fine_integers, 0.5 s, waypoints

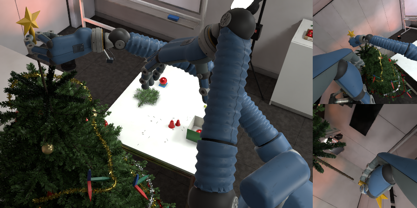R 1010 -43 982, 100 -1 0, 1 100 0, 12, tips 27 55 198, 42 93 200, 11 93 199, -18 69 90. L 415 -44 1030, 0 0 -100, -100 0 0, 154, tips 26 17 196, 37 -167 199, 7 -168 200, -22 -169 194. Camera 84 728 1758, 34 -64 -69, -87 -50 4
100954,-4327,98183,100,15713,-98,1171,2674,5543,19754,4172,9296,19951,1067,9312,19873,-1843,6897,8964,41465,-4407,103033,-22205,22211,49,15360,2640,1727,19639,3710,-16705,19850,701,-16766,19956,-2207,-16860,19364

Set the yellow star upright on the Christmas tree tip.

101378,-4551,95894,68,16019,-186,0,2952,7960,18970,3953,8172,19565,1000,8277,19420,-1841,6902,8955,41419,-4434,103044,-22202,22224,22,15360,2640,1727,19639,3710,-16704,19850,701,-16766,19956,-2207,-16860,19364
